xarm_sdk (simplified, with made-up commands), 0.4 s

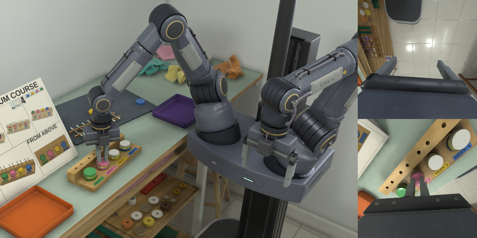R 438 -354 58, 0 0 -100, -85 53 -1, 12. L 396 204 264, 0 0 -100, 0 100 0, 110. Base. Camera 1292 570 977, -69 -50 -52, -61 79 5
right.set_servo_cartesian([437.8, -354.5, 58.0, -179.6, -0.1, -121.8])
right.set_gripper_position(91)
left.set_servo_cartesian([395.8, 204.4, 264.0, -180.0, -0.1, -180.0])
left.set_gripper_position(850)
base.move(0.0, 0.0, 0.0)

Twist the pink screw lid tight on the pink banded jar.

right.set_servo_cartesian([436.4, -353.6, 42.0, -180.0, 0.1, -145.2])
left.set_servo_cartesian([395.0, 205.1, 263.9, -180.0, -0.1, -180.0])
